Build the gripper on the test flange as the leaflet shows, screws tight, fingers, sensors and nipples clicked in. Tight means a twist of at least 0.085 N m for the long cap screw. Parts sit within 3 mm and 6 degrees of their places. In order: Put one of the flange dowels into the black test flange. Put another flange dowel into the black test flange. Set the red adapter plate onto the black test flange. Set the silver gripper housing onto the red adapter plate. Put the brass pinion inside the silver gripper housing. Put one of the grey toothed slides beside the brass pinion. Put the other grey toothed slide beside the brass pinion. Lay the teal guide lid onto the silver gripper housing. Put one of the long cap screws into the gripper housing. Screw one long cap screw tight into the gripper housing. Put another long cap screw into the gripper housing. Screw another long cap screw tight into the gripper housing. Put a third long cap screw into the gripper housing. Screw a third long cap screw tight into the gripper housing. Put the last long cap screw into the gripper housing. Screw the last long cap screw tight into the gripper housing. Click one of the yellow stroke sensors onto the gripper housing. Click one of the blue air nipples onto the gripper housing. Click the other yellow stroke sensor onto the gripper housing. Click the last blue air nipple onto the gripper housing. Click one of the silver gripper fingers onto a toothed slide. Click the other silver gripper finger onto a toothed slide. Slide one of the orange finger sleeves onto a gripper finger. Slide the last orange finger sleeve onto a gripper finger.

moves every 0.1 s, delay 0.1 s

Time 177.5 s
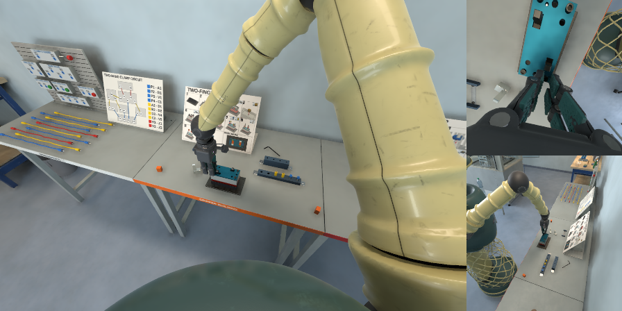C545 R472651381501600500470501405013e533497344 E494545

R489500506
R490500501
R495500494
R503500492
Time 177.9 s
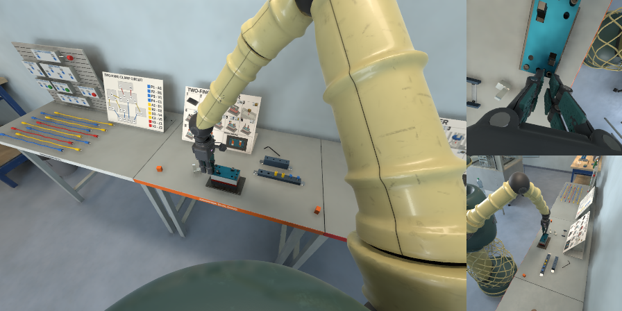C545 R469651382501600500469500405013e531498344 E494545

R510499494
R511499499
R506499505
R496500507
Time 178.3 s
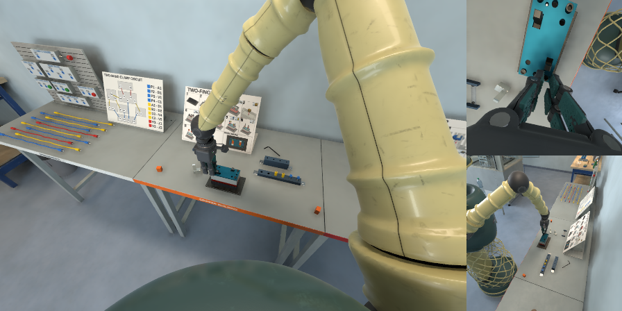C545 R472651381501600500470500405013e533497344 E494545

R488501506
R489500501
R495500494
R504501491
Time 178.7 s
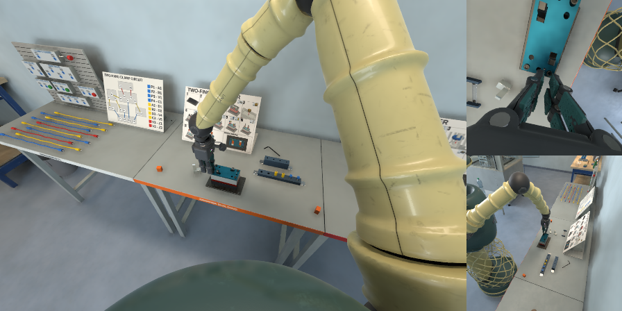C545 R470651382501600500469500405013e532498345 E494545

R511500494
R511501499
R506500505
R496500508
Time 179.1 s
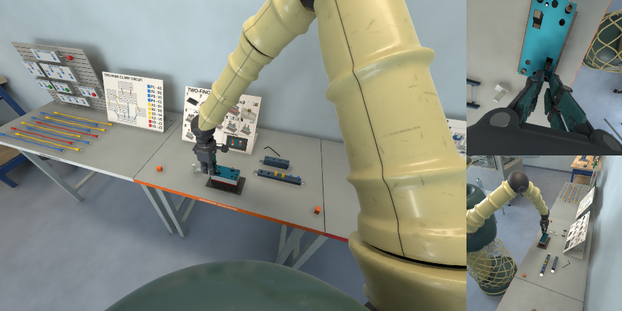C545 R472651381501600500470501405013e533497344 E494545

R489501506
R489501500
R494500494
R504500492
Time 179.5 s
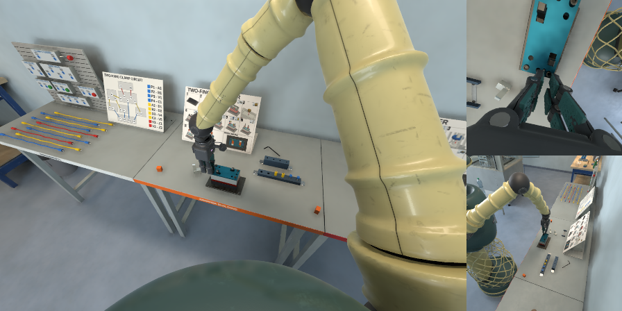C545 R469651382501600500469500405013e531498344 E494545

R511500494
R510500499
R506500505
R496500508
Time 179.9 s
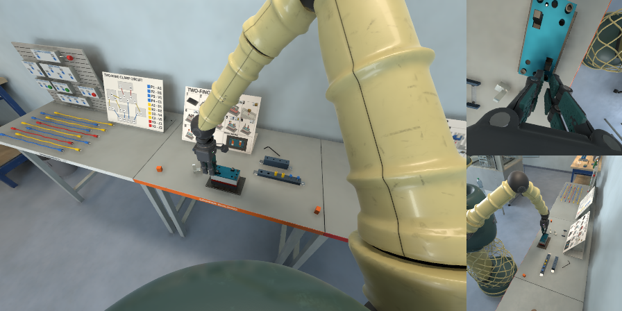C545 R472651381501600500470500405013e533497344 E494545

R489500506
R489500501
R494500494
R504501491
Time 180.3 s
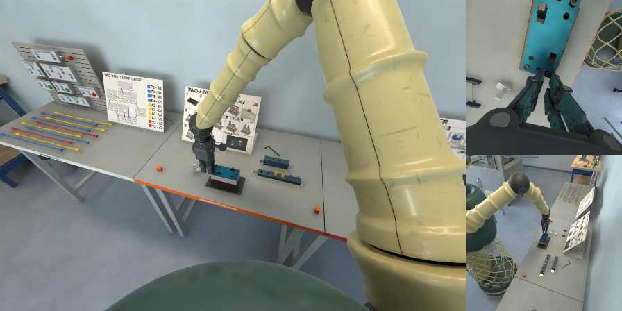C545 R469651382501600500469500405013e531498344 E494545

R511500494
R511501499
R507500505
R497500508
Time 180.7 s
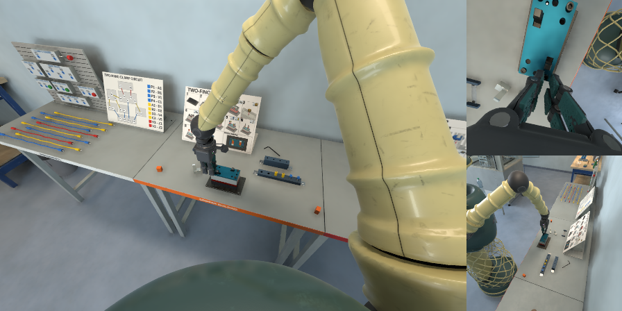C545 R473651381501600500470501405013e533497344 E494545

R489500507
R490500506
hold
hold
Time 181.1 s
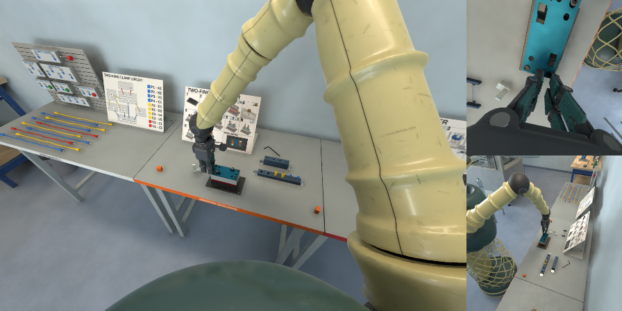C545 R470651383501600499469500405014e532499345 E494545

hold
R502501495501475500505
R504501488501451500500
R506501489500443500503e532512512
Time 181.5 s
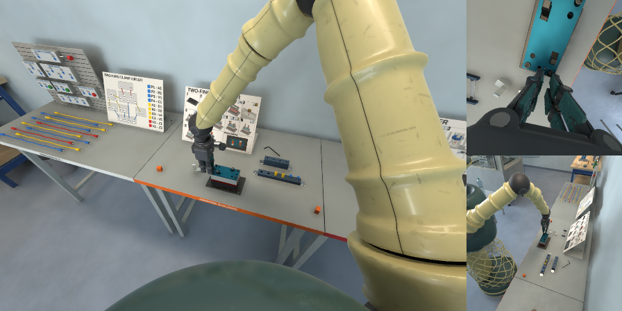C545 R470651381501600500494500400017e538501347 E494545

R505500491500447501481
R501500495500467500500
R499499498500489500500
hold
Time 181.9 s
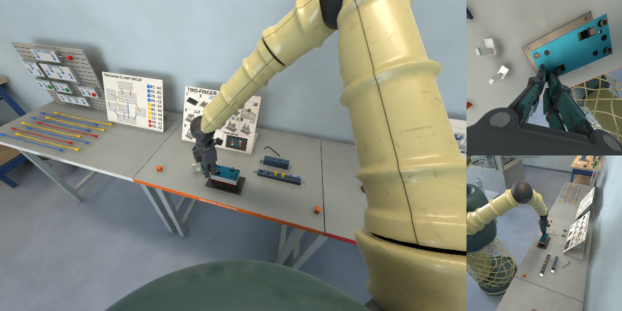C545 R471651378501600500554500416008e546504350 E494545

hold
hold
R498499501500513500500
R497500503500526500500
